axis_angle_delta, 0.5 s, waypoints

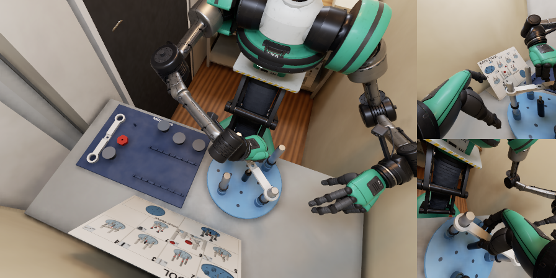R 423 53 182, 1 5 -100, -80 59 2, 19, tips 15 30 124, 23 64 125, 6 64 125, -10 43 56, -22 42 51. L 470 268 246, 26 -52 -81, -85 29 -45, 96, tips 15 12 123, 24 -105 124, 6 -106 125, -10 -40 66, -22 -39 60. Base. Camera 715 36 804, -42 -17 -89, -43 90 2

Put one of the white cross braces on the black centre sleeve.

right position: 0.0 0.0 -4.6; rotation: 0.48 -0.85 -0.21 0.1; gripper: 0.4; thumb: 0.1 1.4 -0.4; index: -0.1 -0.9 -0.3; middle: -0.1 -0.7 -0.3; ring: 0.0 0.0 0.0; little: 0.1 -0.1 0.1
left position: 0.0 0.0 0.0; thumb: 0.0 0.0 0.0; index: 0.0 0.0 0.0; middle: 0.0 0.0 0.0; ring: 0.0 0.0 0.0; little: 0.0 0.0 0.0
base: 0.0 0.0 0.0
